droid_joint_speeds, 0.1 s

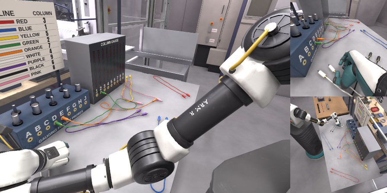R joints 30 12 53 -35 -100 155, 451 -493 29, 24 -48 -84, -89 -45 0, 11, tips 18 29 106, 17 66 108, 6 43 74, -10 40 66, -22 39 59. Torso joints 430. Base. Camera 330 -18 515, -36 -80 -48, -92 38 8

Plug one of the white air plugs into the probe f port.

[0.29, 0.03, -0.78, -0.01, 0.46, 0.22, 0.88, 0.000, 0.000, 0.000, 0.000, 0.000, 0.000, 0.000, 0.000, 0.000, 0.000, 0.000, 0.000, 0.000, 0.000, 0.000, 0.000, 0.000, 0.000, 0.00]
